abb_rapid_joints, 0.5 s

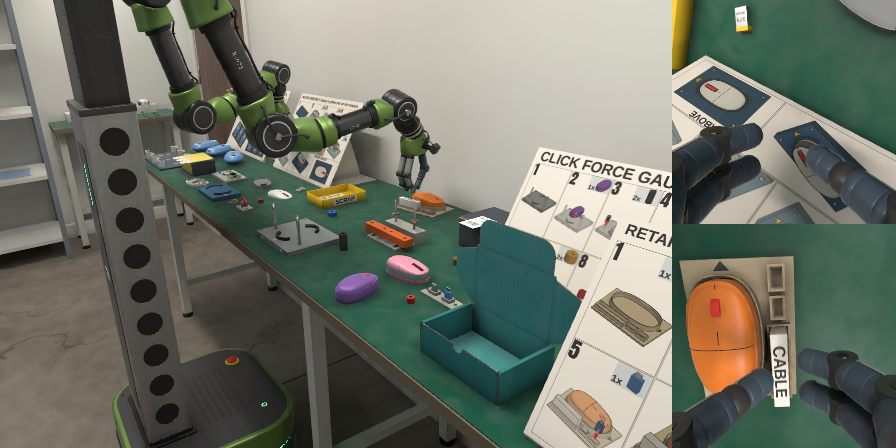R joints 7 14 87 14 -65 159, 613 -261 76, -3 0 -100, -98 -22 3, 15, tips 0 -15 145, 12 17 146, -12 16 146. L joints 14 9 104 -12 -112 -94, 507 283 132, 13 -46 -88, -23 85 -48, 28, tips 0 23 145, 12 -22 146, -12 -22 146. Torso joints 687. Base. Camera -295 -1385 505, 47 81 -35, 85 -52 -5
T_ROB_R: MoveAbsJ [7.0,14.0,86.9,13.8,-64.6,158.8], vmax, fine, tool0;
T_ROB_R: g_MoveTo 14.9;
T_ROB_R: Set_thumb [0.0,-15.5,144.6];
T_ROB_R: Set_index [11.5,16.7,146.3];
T_ROB_R: Set_middle [-11.5,16.5,146.1];
T_ROB_L: MoveAbsJ [14.2,8.8,104.2,-12.2,-112.1,-93.7], vmax, fine, tool0;
T_ROB_L: g_MoveTo 27.8;
T_ROB_L: Set_thumb [0.0,22.9,145.0];
T_ROB_L: Set_index [11.5,-22.0,146.4];
T_ROB_L: Set_middle [-11.5,-22.0,146.4];
Set_torso [686.9];
Set_base [0.0,0.0,0.0];

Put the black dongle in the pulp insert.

T_ROB_R: MoveAbsJ [27.8,19.4,83.3,28.6,-82.2,130.6], vmax, fine, tool0;
T_ROB_R: g_MoveTo 17.5;
T_ROB_R: Set_thumb [0.0,-17.4,144.9];
T_ROB_R: Set_index [11.5,16.8,147.1];
T_ROB_R: Set_middle [-11.5,17.6,146.1];
T_ROB_L: MoveAbsJ [14.3,8.7,104.2,-12.1,-112.1,-93.7], vmax, fine, tool0;
T_ROB_L: g_MoveTo 27.9;
T_ROB_L: Set_thumb [0.0,23.1,145.0];
T_ROB_L: Set_index [11.5,-22.3,146.5];
T_ROB_L: Set_middle [-11.5,-22.3,146.5];
Set_base [0.1,0.1,0.0];
